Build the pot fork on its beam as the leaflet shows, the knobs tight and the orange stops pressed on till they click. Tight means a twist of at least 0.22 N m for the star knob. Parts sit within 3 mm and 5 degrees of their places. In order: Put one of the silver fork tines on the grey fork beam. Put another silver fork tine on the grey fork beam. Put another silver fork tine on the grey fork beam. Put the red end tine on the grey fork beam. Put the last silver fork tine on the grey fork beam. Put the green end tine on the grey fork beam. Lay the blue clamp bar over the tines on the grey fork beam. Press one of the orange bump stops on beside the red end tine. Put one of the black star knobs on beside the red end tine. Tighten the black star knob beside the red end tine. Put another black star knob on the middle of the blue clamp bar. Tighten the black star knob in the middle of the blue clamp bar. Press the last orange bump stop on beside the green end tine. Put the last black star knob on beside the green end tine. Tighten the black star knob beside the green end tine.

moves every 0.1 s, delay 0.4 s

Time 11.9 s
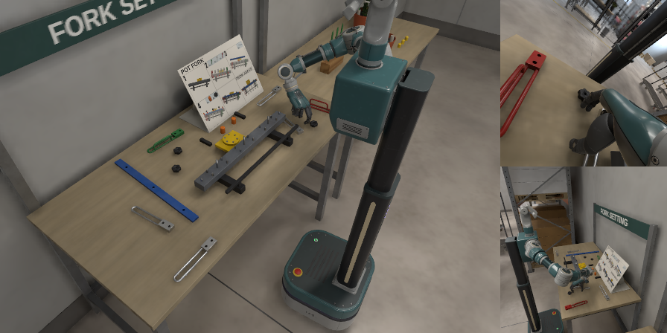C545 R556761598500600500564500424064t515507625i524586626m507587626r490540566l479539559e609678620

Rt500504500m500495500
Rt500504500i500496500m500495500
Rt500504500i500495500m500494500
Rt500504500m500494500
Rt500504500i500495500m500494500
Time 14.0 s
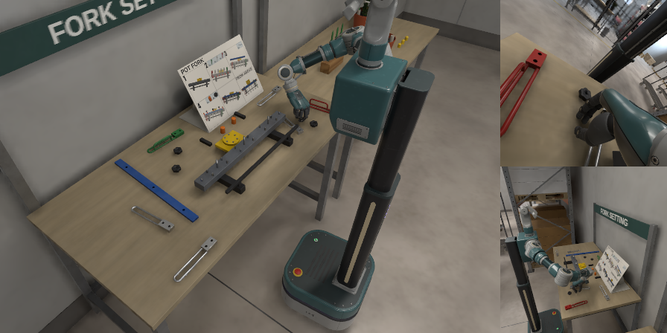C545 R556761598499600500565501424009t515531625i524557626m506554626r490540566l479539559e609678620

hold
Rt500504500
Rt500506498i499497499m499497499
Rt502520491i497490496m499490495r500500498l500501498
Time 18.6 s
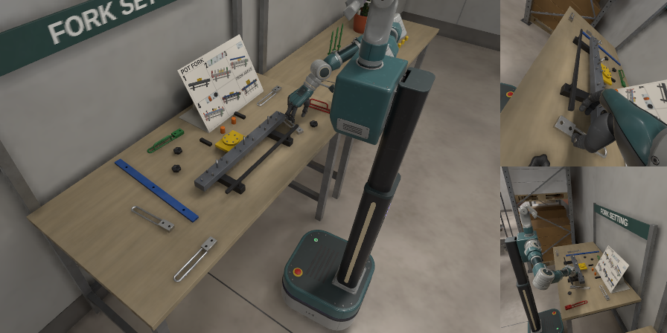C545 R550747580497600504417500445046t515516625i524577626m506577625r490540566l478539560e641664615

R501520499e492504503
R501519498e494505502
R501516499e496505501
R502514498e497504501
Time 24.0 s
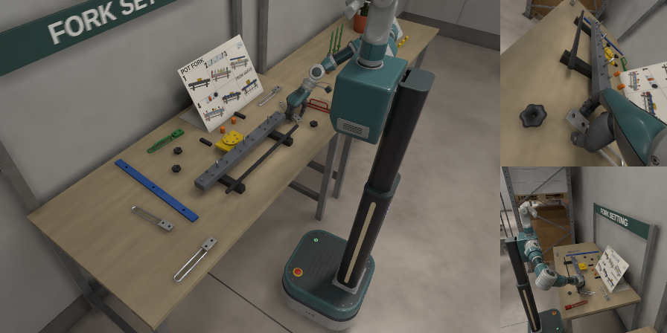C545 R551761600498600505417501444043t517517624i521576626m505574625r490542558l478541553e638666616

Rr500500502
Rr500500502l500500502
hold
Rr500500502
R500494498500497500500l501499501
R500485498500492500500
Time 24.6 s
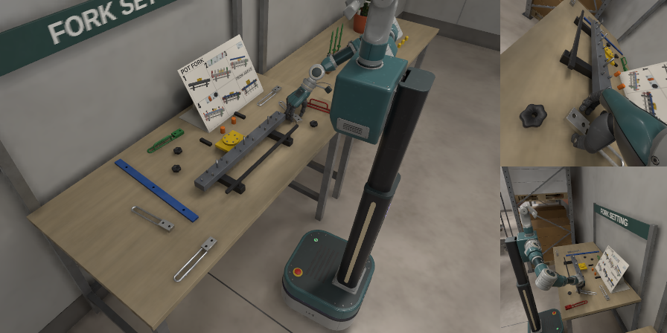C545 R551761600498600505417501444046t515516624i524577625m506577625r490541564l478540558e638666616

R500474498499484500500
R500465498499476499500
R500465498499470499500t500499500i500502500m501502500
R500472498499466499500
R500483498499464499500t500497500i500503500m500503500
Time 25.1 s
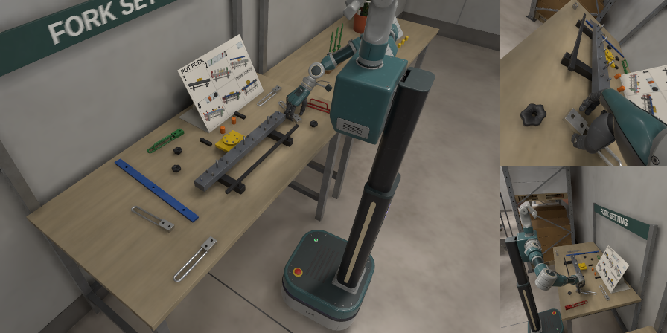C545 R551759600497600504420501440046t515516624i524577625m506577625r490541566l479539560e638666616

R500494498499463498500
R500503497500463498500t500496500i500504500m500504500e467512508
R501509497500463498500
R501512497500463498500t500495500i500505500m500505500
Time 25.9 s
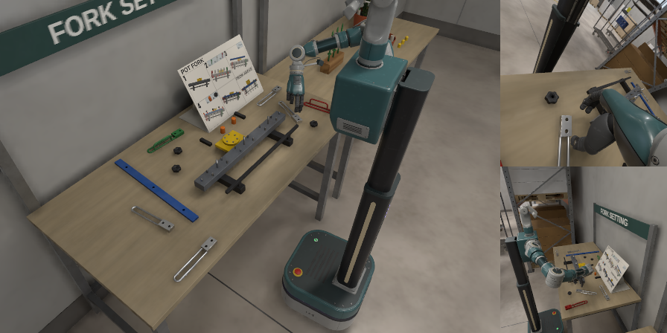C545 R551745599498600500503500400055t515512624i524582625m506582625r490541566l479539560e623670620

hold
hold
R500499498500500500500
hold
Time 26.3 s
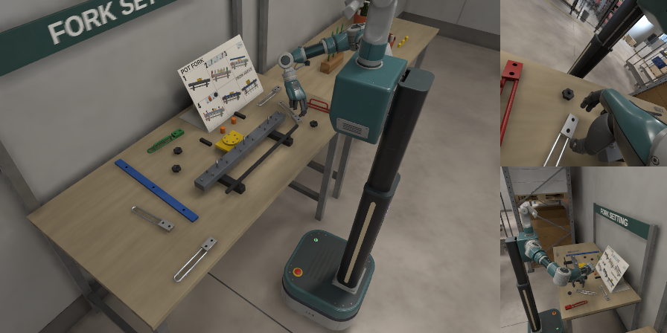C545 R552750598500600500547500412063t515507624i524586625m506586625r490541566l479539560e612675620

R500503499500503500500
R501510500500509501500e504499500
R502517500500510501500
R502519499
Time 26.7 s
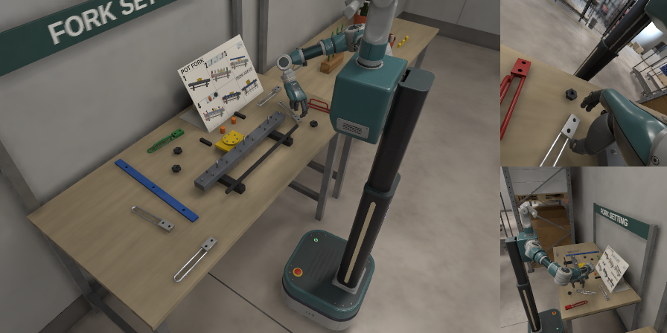C545 R552751598501600500553500415064t515507624i524586625m506586625r490541566l479539560e610676620

R501518498500502500500
R500515498
R501510499
hold
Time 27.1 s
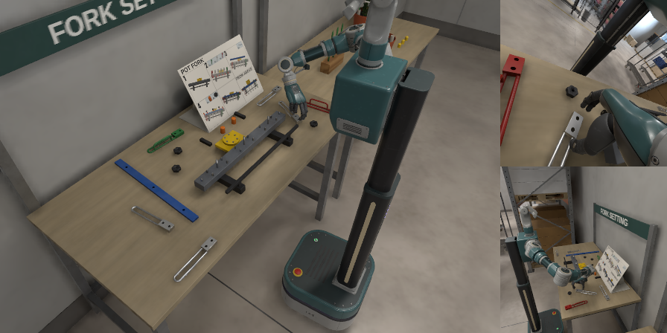C545 R552756599500600500544500410064t515507624i524586625m506586625r490541566l479539560e612676620

hold
Rt500504500i500496500m500497500
Rt500506500i500494500m500495500
Ri500494500
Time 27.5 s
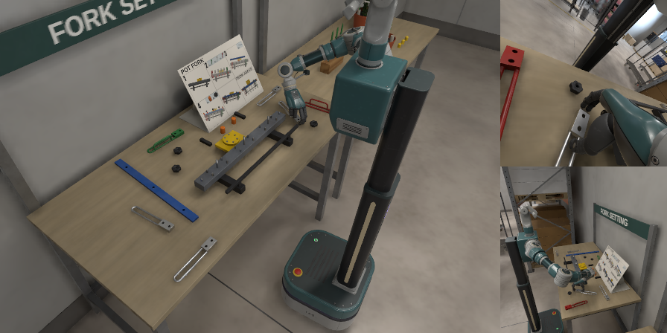C545 R552762598500600500543500410064t515507624i524586625m506586625r490541566l479539560e610678620

Rt500505500i500495500m500495500
Rt500504500i500495500m500495500
Rt500504500i500495500
Rt500504500i500499500m500496500
Rt500499500i500501500m500496500
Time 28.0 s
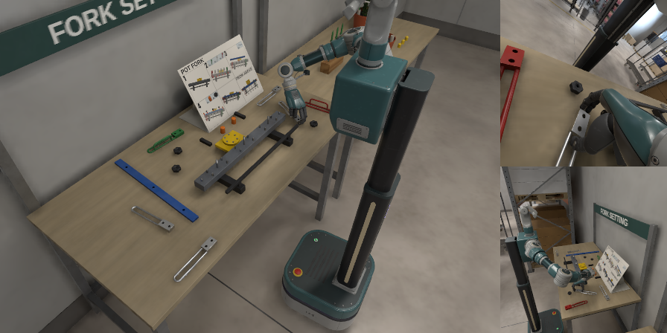C545 R552762598500600500543500410054t515512624i524581625m506582625r490541566l479539560e611678620

Rt500501500i500500501m500501500
Rt501518497i499491499m500493498r500500498l500501499
Rt503536491i498482497m499485496r500500497l500500497
Rt504546483i498476493m499478492l501500497
Rr500500497l501500497
Rt505545483i498474493m500476492r500500497l501501497
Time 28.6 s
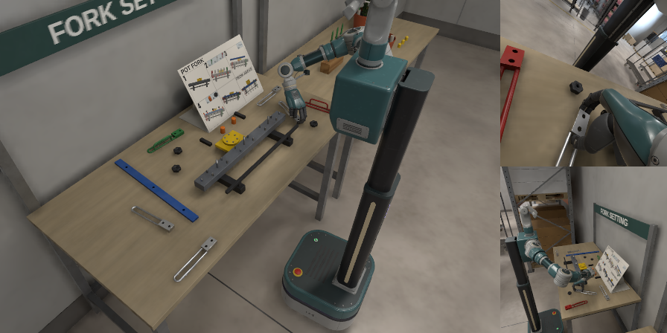C545 R552761598500600500543500410049t515514624i524578625m506577625r490541566l479539560e611678620

Ri498475493
R500498498t505545482r500500497l500500498
R500492498l500500498
R500484499r500500497l500500498
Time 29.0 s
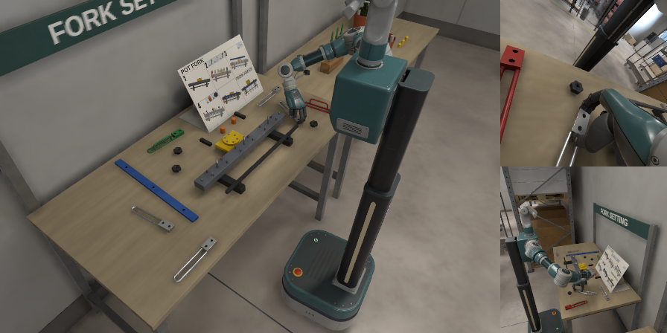C545 R552762599500600500543500410043t515518624i524576625m506576625r490540563l479539556e611678620

R500479499
R501479499r499501498l500501498
R500486498
hold
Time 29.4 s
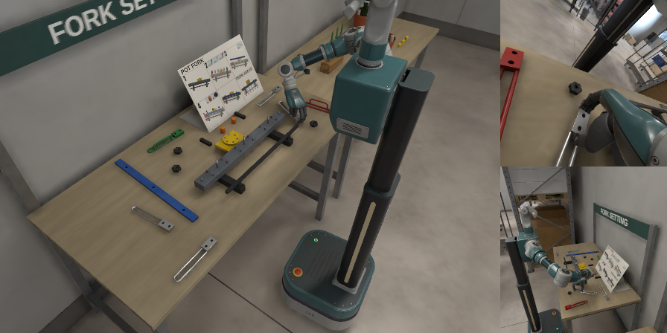C545 R552758598500600500543500410043t515518624i524576625m507576625r491540559l479540553e611677620

Rr500501499l500501499
hold
R501498499500501500500
R500490498500507500500r500502499
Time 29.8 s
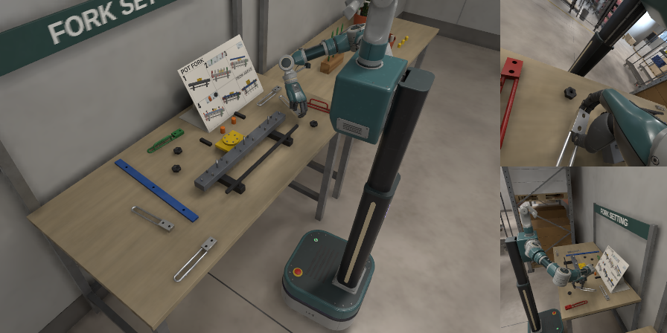C545 R552753598500600500543500410043t515518624i524576625m507576625r490541557l479541551e613675620

R499481497501516500500
R496472494501526500500
R492467491500533500500
R486467485500537501500
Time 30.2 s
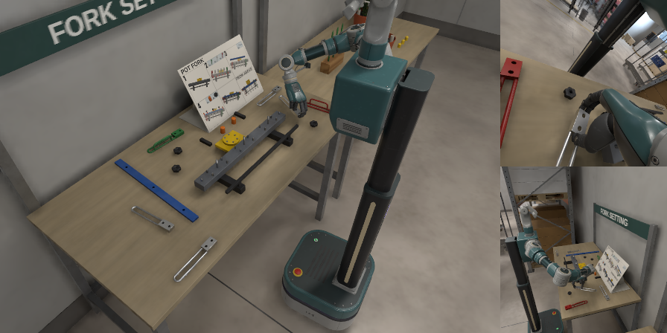C545 R552752598500600499542499409043t515518624i524576625m507576625r490542556l478542551e613675620

R480472479500539501500e520485498
R474480473500540500500
R469486469500540500500
R467491467500537500500
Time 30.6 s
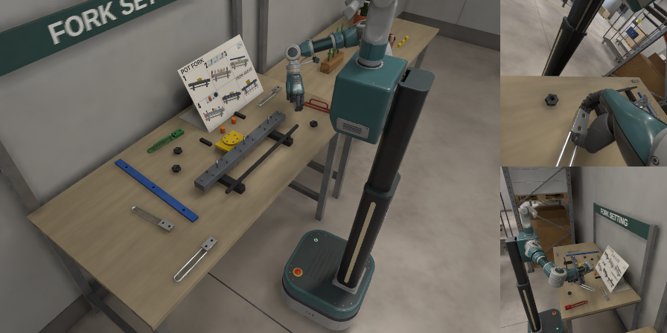C545 R550740596500600500503500400043t515518624i524576625m507576625r490543556l478542551e621671620

R466494467500534501500
R467496468501532501500
R468496469501531501500
R469496469500530501500
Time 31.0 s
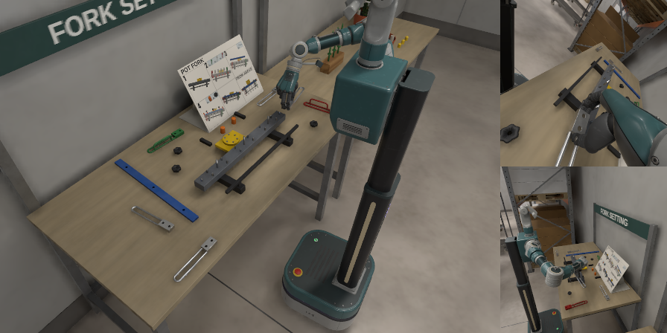C545 R538733585501600500447501415043t515518624i524576625m507576625r490543556l478542551e626667620

R469496469500530501500
R468495469501531501500
R466496468501534501500
R464498466501537501500
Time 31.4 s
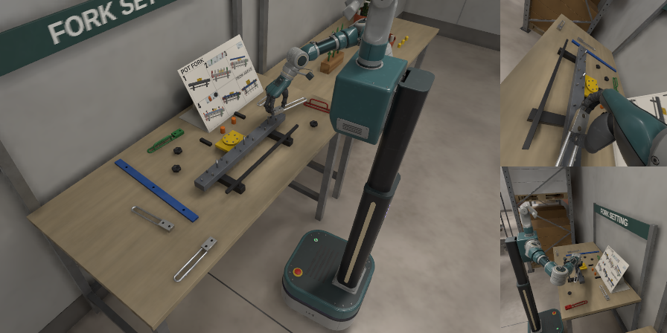C545 R525731572501600500415501448043t515518624i524576625m507576625r490543556l478542551e618669621

R465503467501539500500
R469509471501540500500
R476515477501538501500
R486520484501533500500
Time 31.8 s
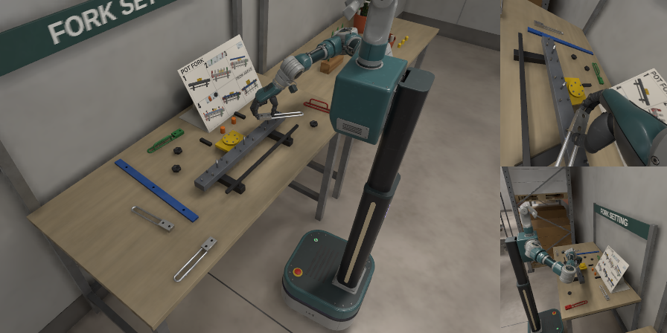C545 R511729560500600500400500492043t515518624i524576625m507576625r490543556l478542551e599679620

R493522490501524500500t506546482e477520475
R498520495501514500500
R500514498
R500507499
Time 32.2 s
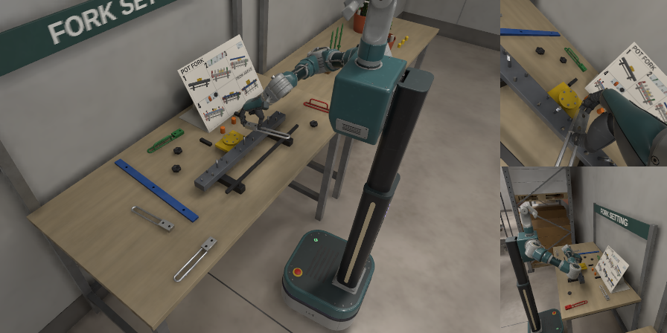C545 R499734549500600499411500546043t515518624i524576625m507576625r490543556l478542551e572694607

R500501499501500500500
hold
hold
R500501499501499499500
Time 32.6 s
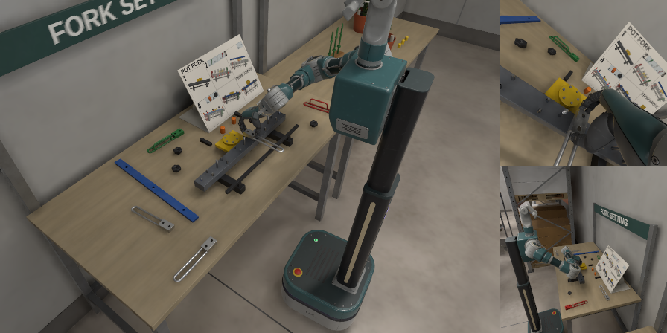C545 R498741548500600500421500561043t516517625i524576625m507576625r490543556l478542551e567700599

R501502500501498498500
R501505500
R500508499
R500510498
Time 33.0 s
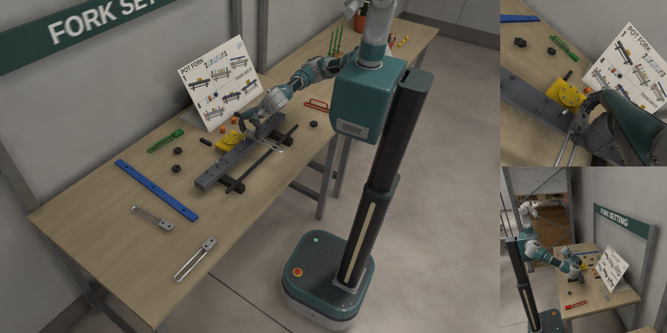C545 R498741548500600501421499561043t516517625i524576625m507576625r490543556l478542551e567700599

R501509498
R501506499
hold
hold
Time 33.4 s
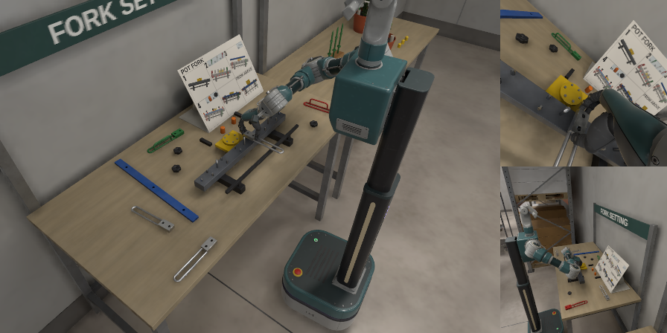C545 R498744548501600501420500560043t516517625i524576625m507576625r490543556l478542551e567701599

Rt503536489i498481496m498482494
Rt501513498i499494499m499494499
Rt500499500i500501500m501500500
Rt500499500i500501500m501501500
Rt500499500i500502500m501502500
Rt500499500i500502500m500502500
Rt500495499i500506500m500505500r500499501l500499501
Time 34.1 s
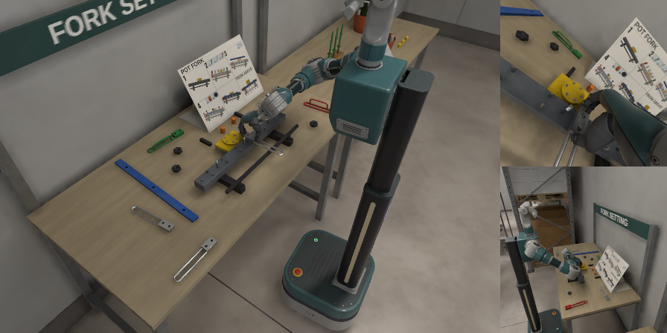C545 R498746548501600501420500560044t516517625i524576625m507576625r490543556l478542551e568702599

Rt499489499i500510500m499510500r500499502l501497503
Rt499492500r500498506l500499504
Rt499496500i500503500m499504500r500499504l500499503
R500498498t499501500r500499506l500500506
R500489498r500499505l501499504
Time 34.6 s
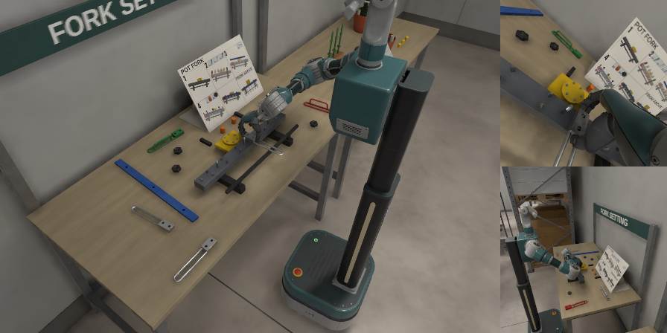C545 R498746548501600501420500560052t516513625i524580625m508579625r490543556l478541551e568702599

R500479499l501500504
R500468499e492486505
R500462498r500500501l500500501e489483504
R500466498e490486503
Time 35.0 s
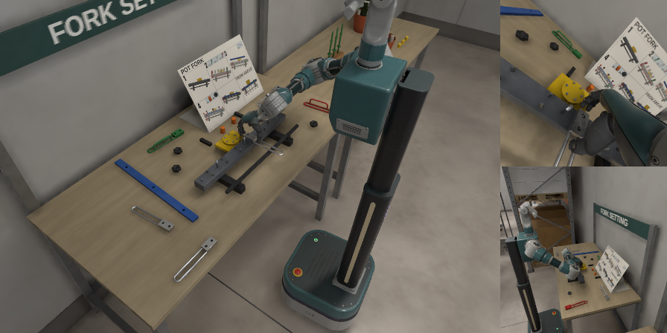C545 R498746548501600501420500560066t515506624i524587625m507587625r490541561l478539555e568702599

R500476498
R500487498
hold
hold
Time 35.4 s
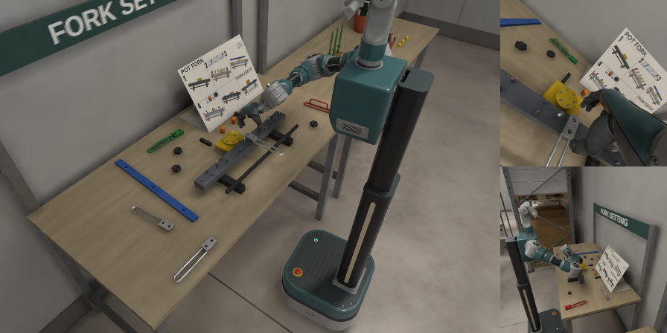C545 R498734548501600501420500560065t515507624i524587625m507587625r490540566l479539559e565697600

hold
hold
hold
B502502505
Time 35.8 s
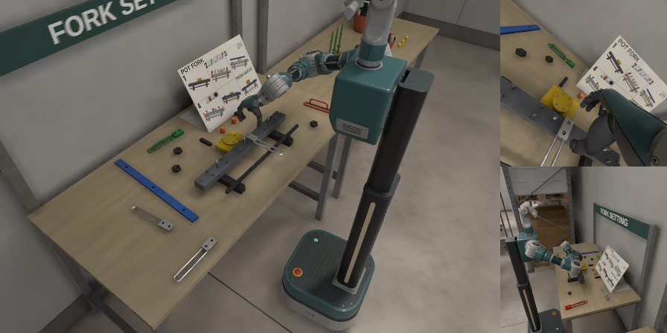C545 R498728548501600501420500560065t515507624i524587625m507587625r490540566l479539559e563695600

B505505513
B509508524
B513512533
B517515542
B520518550
B522521558
B524524565
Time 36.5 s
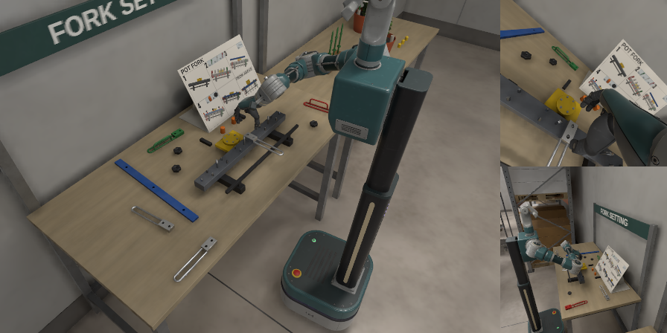C545 R494728544501600501418500557065t515507624i524587625m507587625r490540566l479539559e556695598

B526526571
B528528575
B530529579
B531530581
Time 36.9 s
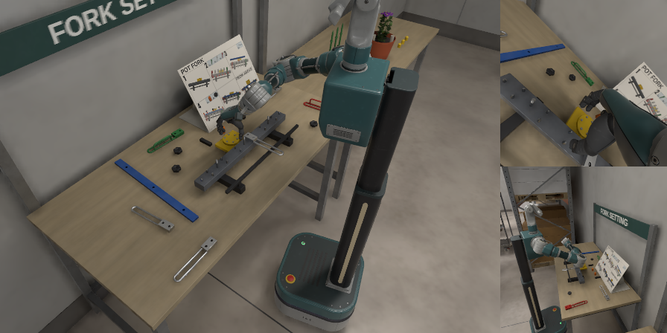C545 R477728526501600501411500545065t515507624i524587625m507587625r490540566l479539559e531695589

B531531583
B530531583
B530530582
B529529580
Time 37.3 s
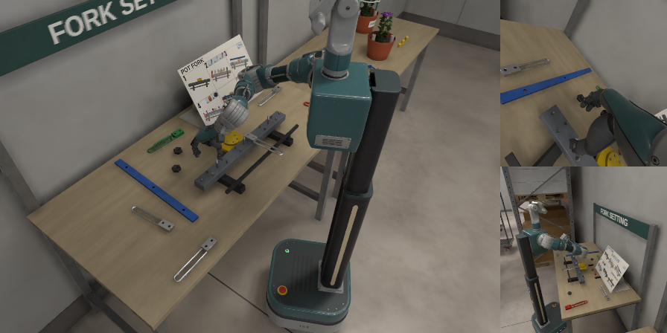C545 R457728495501600502403500524065t515507624i524587625m507587625r490540566l479539559e496695568

B529528577
B527527572
B525525566
B523522560
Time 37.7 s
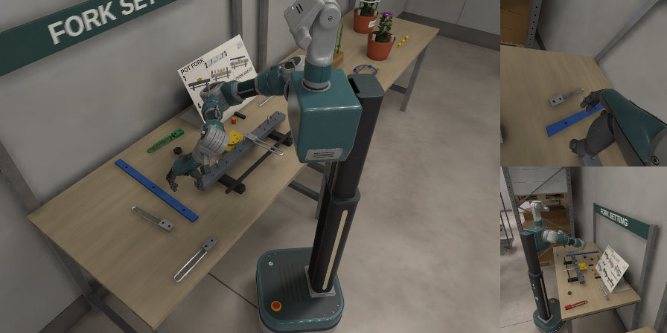C545 R443728456500600502400500500065t515507624i524587625m507587625r490540566l479539559e464695536

B520519553
B517516545
B514512536
B510509527
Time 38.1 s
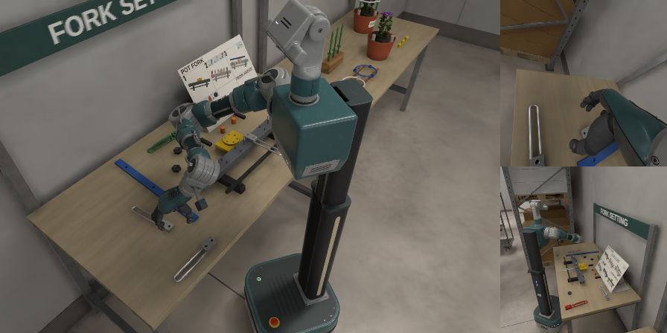C545 R440728419500600502402501478065t515507624i524587625m507587625r490540566l479539559e442695503

B506506517
hold
hold
hold
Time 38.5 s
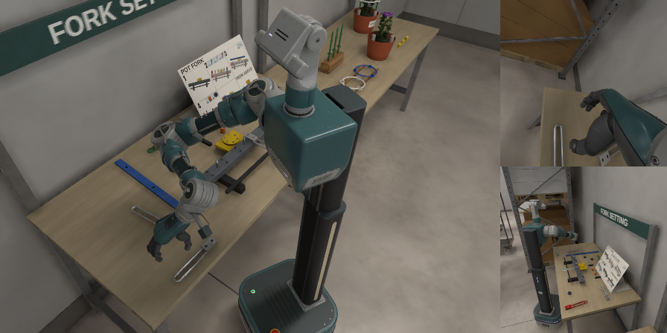C545 R442728396500600502406500465065t515507624i524587625m507587625r490540566l479539559e432695479

hold
hold
hold
hold
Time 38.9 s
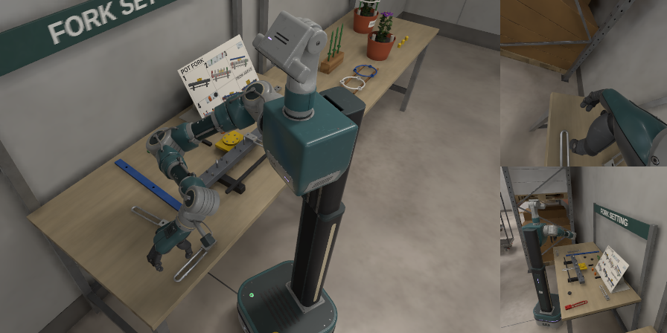C545 R443728391500600502407500462065t515507624i524587625m507587625r490540566l479539559e431695474

hold
R503502503500491500500
R505504506500481500500
R507506510500471500500
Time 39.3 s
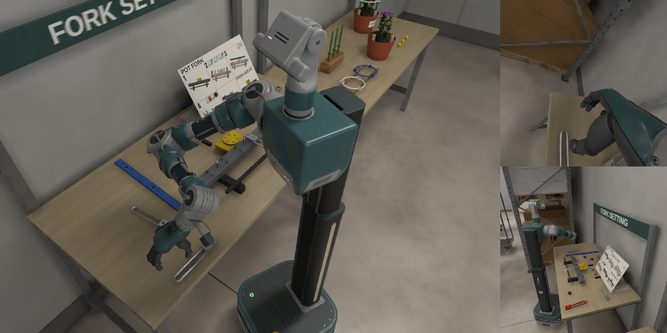C545 R442728391500600502407500462065t515507624i524587625m507587625r490540566l479539559e431695474

R509507512500465500500
R509508513500462500500e499484546
R509508512499462500500e500481543
R509507511499461499500
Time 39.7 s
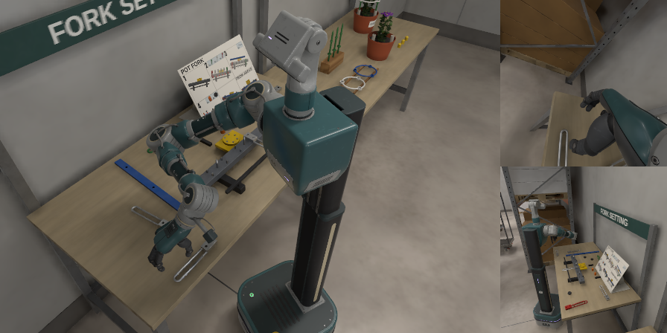C545 R443729392499600502413501451065t515507624i524587625m507587625r490540566l479539559e430694478

R509508512500461499500
R509508512500462499500
R509508512499462499500
R508508512499461499500
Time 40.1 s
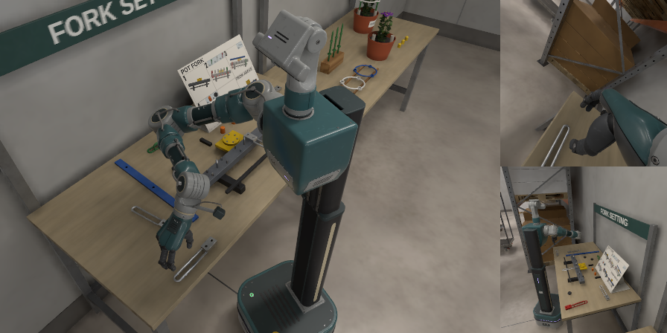C545 R446732398498600502450500413065t515507624i524587625m507587625r490540566l479539559e430688496

R508508512500461500500
R508508512500461500500
R508508512500461499500
R509508512500462499500
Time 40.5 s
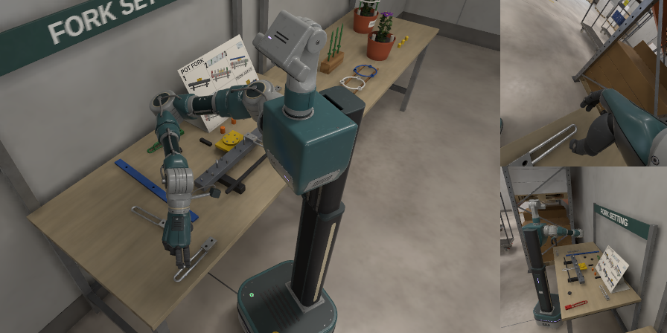C545 R450736403498600501504501400065t515507624i524587625m507587625r490540566l479539559e430681506

R509507512500462499500
R509507512501461500500
R509508512501461500500e495504478
R509509512501461500500e495503477
